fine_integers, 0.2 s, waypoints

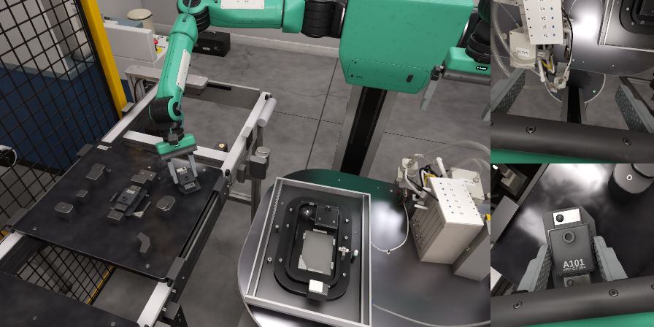R 584 -526 930, 31 31 -90, 71 -71 0, 51. L 500 115 1265, 0 0 -100, 0 -100 0, 110. Camera 1196 -117 1681, -67 -23 -70, -32 95 -1
58355,-52605,93025,-26818,-11110,-6206,5115,50014,11461,126504,31403,-16,0,11000

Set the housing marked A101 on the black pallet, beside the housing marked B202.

58381,-52627,92774,-26821,-11102,-6207,4133,49996,11460,126513,31386,-26,0,11000
